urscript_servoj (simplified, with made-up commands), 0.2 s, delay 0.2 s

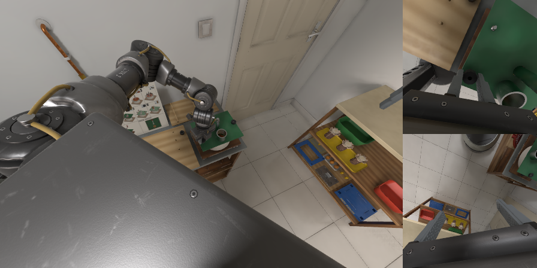R joints 131 25 -129 84 -75 38 141, 577 -290 537, 0 0 -100, 0 100 0, 110. L joints 75 32 -110 109 -67 -21 53, 419 222 146, 0 0 -100, 93 -38 0, 29. Torso joints 915. Base. Head 32 59. Camera 108 36 814, 43 27 -86, 53 -85 0
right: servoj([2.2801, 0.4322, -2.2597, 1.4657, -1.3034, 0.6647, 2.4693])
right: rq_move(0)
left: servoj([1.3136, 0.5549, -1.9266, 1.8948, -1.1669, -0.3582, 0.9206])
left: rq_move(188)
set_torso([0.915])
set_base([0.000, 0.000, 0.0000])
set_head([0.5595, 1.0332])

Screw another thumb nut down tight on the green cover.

left: servoj([1.2895, 0.5522, -1.9311, 1.8652, -1.1445, -0.3725, 0.8907])
left: rq_move(213)
set_base([0.000, 0.000, -0.0002])
set_head([0.5580, 1.0329])
